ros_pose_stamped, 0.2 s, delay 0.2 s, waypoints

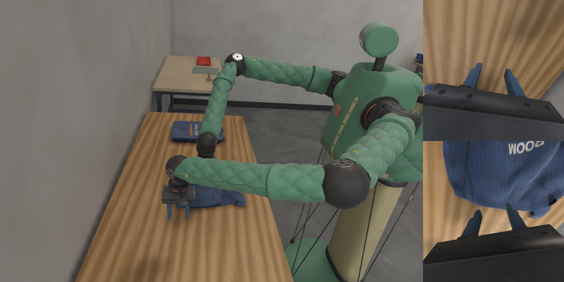R 769 109 120, 0 -1 -100, -84 -54 0, 54. L 872 370 161, 0 0 -100, 100 -1 0, 50. Base. Camera 835 1176 910, -7 -88 -47, -100 5 6
right_pose: {position: {x: 0.7694, y: 0.1093, z: 0.1199}, orientation: {x: 0.878, y: -0.478, z: 0.003, w: 0.001}}
right_gripper: {position: 0.0535}
left_pose: {position: {x: 0.8718, y: 0.3703, z: 0.1613}, orientation: {x: -0.710, y: -0.704, z: -0.001, w: 0.000}}
left_gripper: {position: 0.0502}
base: {forward: 0.0000, left: 0.0000, turn_left: 0.000}

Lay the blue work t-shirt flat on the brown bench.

right_pose: {position: {x: 0.7709, y: 0.1203, z: 0.0826}, orientation: {x: 0.847, y: -0.531, z: 0.002, w: 0.003}}
left_pose: {position: {x: 0.8717, y: 0.3701, z: 0.1615}, orientation: {x: -0.708, y: -0.706, z: -0.001, w: 0.000}}
base: {forward: -0.0001, left: 0.0004, turn_left: 0.000}
